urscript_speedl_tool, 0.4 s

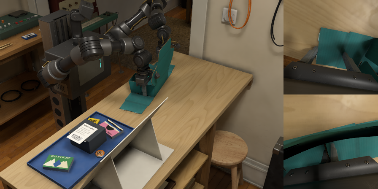R 5 1014 1503, 5 100 -2, -40 0 -91, 2. L 116 1014 1811, -1 100 -4, -40 -4 -92, 81. Base. Camera 1879, -1 56 83, 100 1 0

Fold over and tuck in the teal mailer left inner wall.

speedl(in_tool([0.000, 0.000, 0.000, 0.00, 0.00, 0.00]), a=5) # right
rq_move(254) # right
speedl(in_tool([0.000, 0.001, -0.013, 0.00, 0.00, 0.00]), a=5) # left
rq_move(69) # left
set_base([0.000, 0.000, 0.000])
